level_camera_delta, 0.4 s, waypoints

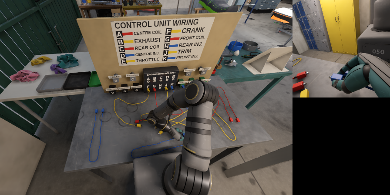R 224 667 293, 78 58 23, 28 0 -96, 3, tips 13 28 104, 13 50 105, 6 37 57. Base. Head -8 49. Camera 706, 0 75 66, 100 0 0

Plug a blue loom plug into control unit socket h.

R487401533499481499497t502521492i504479491m500500497 B500500500
